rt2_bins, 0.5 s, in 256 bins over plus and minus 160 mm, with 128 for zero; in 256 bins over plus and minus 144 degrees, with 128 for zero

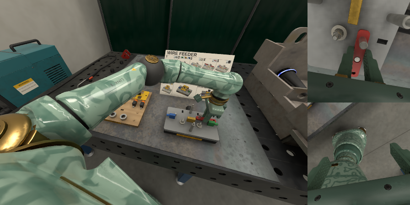R 335 -195 333, 0 0 -100, 0 -100 0, 110. L 559 16 74, -1 3 -100, 93 36 0, 19. Base. Head 35 44. Camera 146 47 494, 59 41 -70, 57 -82 0

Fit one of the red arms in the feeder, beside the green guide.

0 128 128 128 128 128 128 0 128 128 123 128 128 128 233 128 128 128 128 128
